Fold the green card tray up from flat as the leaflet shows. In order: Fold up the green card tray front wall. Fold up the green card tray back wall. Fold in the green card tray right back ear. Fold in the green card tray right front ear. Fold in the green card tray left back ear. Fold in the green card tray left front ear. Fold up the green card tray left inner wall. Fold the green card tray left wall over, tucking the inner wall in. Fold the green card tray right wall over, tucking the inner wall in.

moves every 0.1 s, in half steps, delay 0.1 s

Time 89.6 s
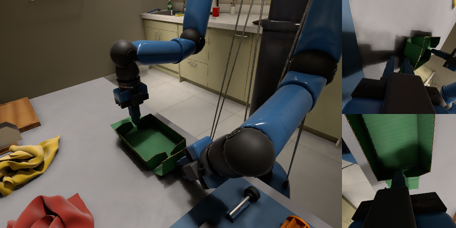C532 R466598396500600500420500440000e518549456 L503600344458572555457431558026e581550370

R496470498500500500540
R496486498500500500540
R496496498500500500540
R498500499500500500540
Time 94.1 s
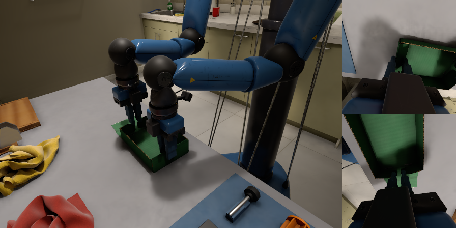C532 R465597396500600500420500440015e517549455 L493600358500600500439500580020e569548380

hold
L499500502500500500493
L499500502500500500493
L499500502500502500493
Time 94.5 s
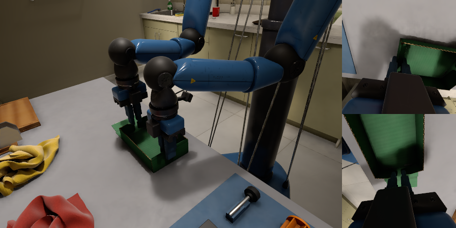C532 R465597396500600500420500440015e517549455 L493600357500600500439500579014e569548380

hold
hold
L500500500500500500495
L500502500500500500495
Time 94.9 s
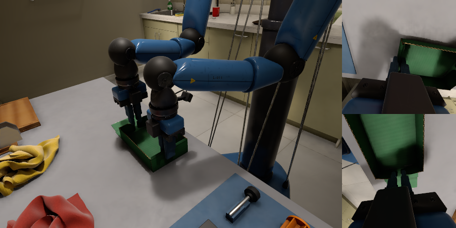C532 R465597396500600500420500440015e517549455 L493600358500600500440500580009e569548380

L500504500
R498500499500504500500 L500510500
R496496498500512500500 L500518500
R496490500500524500500 L501526503
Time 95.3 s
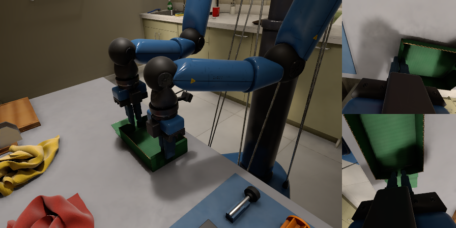C532 R465597396500600500418500442015e517548455 L493600357500600500440500580006e569548380

R494486504500534500511 L501532503
R490490509500536500500 L503536503
R485496513500538500500 L503540503
R479504517501538498500 L505538504
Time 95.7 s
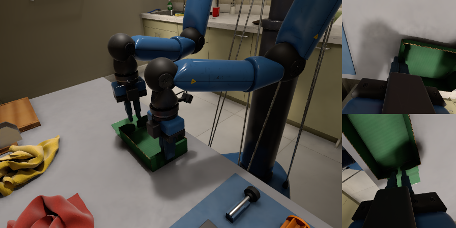C532 R464594397499600500408499461023e517548455 L493601357499600499440500580007e569548380

R475508522501538498500
R473512527500538500500 L505532504
R472514529500538500500 L505528504
R471516531500536500500
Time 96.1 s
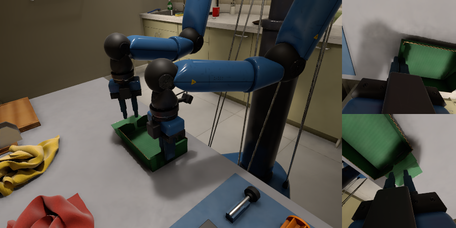C532 R460596404500600500400500493026e516549458 L493601357499600499440500580007e569548380

R470516533500536500500
R470514533500538500500
R471514531500538500500
R474514530501538498500
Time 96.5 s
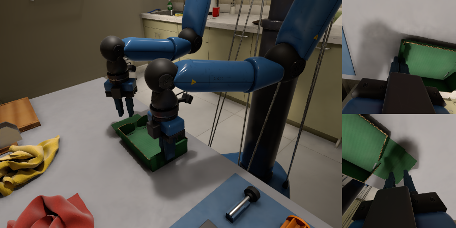C532 R454598410500600499402500518026e515549460 L493601357499600499440500580007e569548380

R474514528503538499500
R476514524502536501500
R477516522500536500500
R479514521500538500500
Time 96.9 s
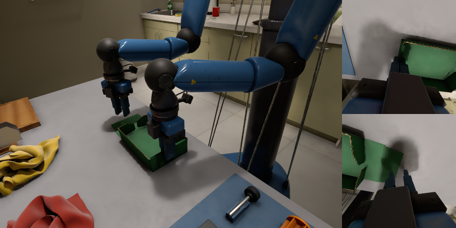C532 R449602417500600500412500548026e514549462 L493601357499600499440500580007e569548380

R481512518500538500500
R485512513500538500500
R490508509500534500500
R495504502500520500500
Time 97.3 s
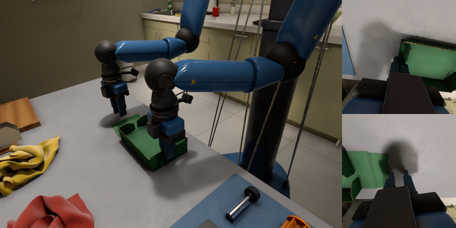C532 R446604421500600500430500571026e513549463 L493601357499600499440500580007e569548380

R496504498
hold
hold
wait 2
R496502498
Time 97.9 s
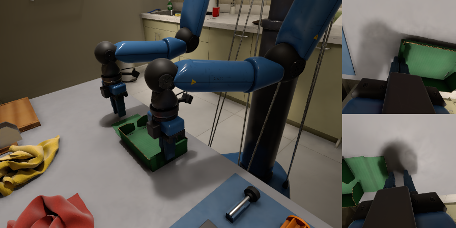C532 R445604421500600500434500575026e513549463 L493601357499600499440500580007e569548380

R495502498
hold
hold
hold
R501516494
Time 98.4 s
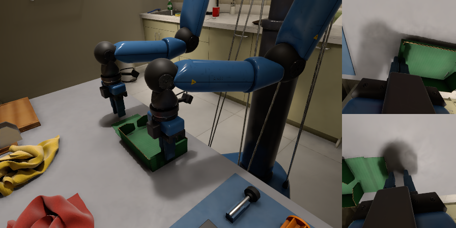C532 R445604421500600500434500575026e513549463 L493601357499600499440500580007e569548380

R502526490
R506518487
R507508485499500502500
R505504489491500511500
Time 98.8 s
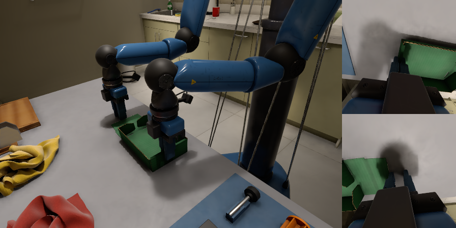C532 R446607419499600500434500575025e513549462 L493601357499600499440500580007e569548380

R501500492481500522500
R501498494477504527500
R502496495478508525500
R505494494483514514500
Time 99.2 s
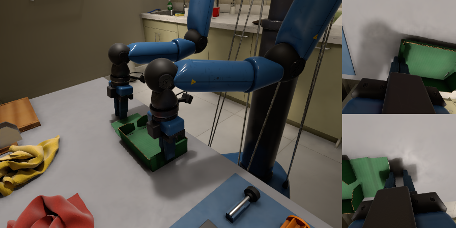C532 R446606419480597486437498577025e525552470 L493601357499600499440500580007e569548380

R509492495491520500500
R509484489504512486500
R513478480514498478500
R516486470509490471500
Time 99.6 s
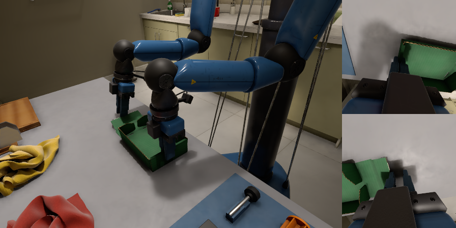C532 R448602418485598489443500582024e523552468 L493601357499600499440500580007e569548380

R521502463498488466500
R524512460488492464500
R523516462483496464500
R514502473477498468500
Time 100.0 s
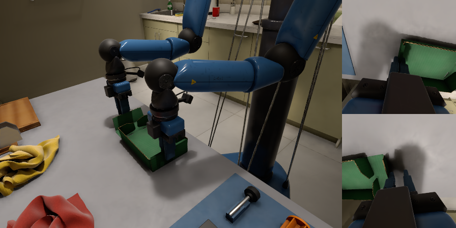C532 R453602411511598482440521578026e514550463 L493601357499600499440500580007e569548380

R508494482473500473500
R509494484471500476500
R510498483470500478500
R512506479470500478500
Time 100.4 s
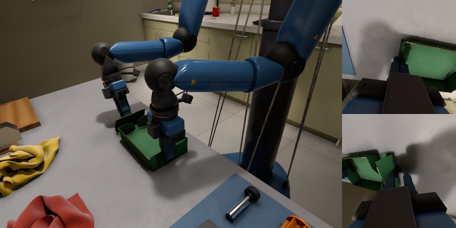C532 R456601408527590465445544571026e511549464 L493601357499600499440500580007e569548380

R514512478471500476500
R514510478471500476500
R512502479474500480500
R507488484485500489500
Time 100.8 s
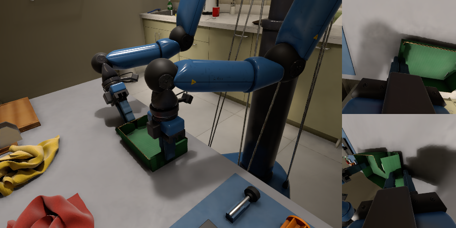C532 R459602403542572445456569557027e507548465 L493601357499600499440500580007e569548380

R507474485
R513468480508500506500
R519470471518500513500
R522480466525500518500
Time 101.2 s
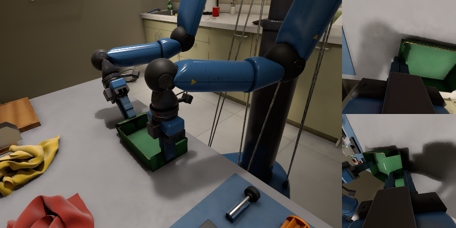C532 R462596400540574447455567559027e509548465 L493601357499600499440500580007e569548380

R522492466526500520500
R516502474528500521500
R507510485528500521500
R501514492528500521500
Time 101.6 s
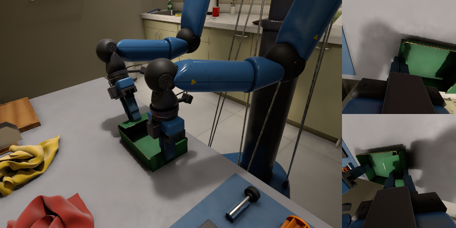C532 R466595394525591466445542572026e515549461 L493601357499600499440500580007e569548380

R500516496528500521500
R499516497530500522500
R497516497530500522494
R495514498528500521500
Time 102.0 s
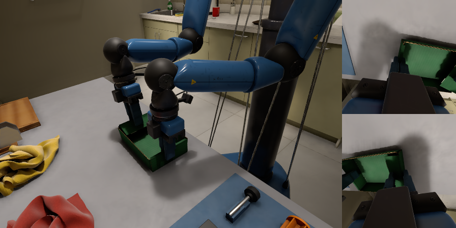C532 R467597393511598484441519578026e516549458 L493601357499600499440500580007e569548380

R493512501525500518491
R490512507517500512500
R491510509506500505490
R492508507502500501500
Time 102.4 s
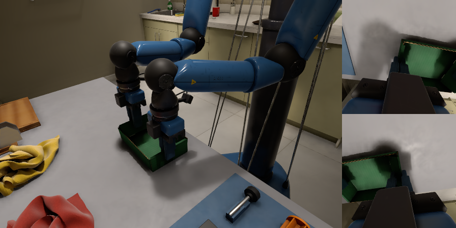C532 R466599394500600499439500580013e517549455 L493601357499600499440500580007e569548380

R493506506503500499507
R494504504503500499494
R494504504503500499494
R494504504500500500494
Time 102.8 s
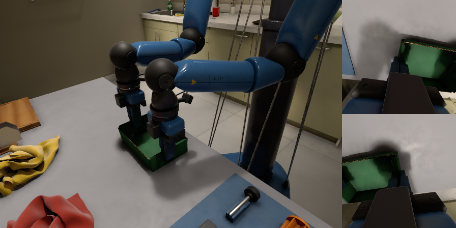C532 R466600395500600500439500580016e517548455 L493601357499600499440500580007e569548380

R497504503500500500479
hold
hold
hold
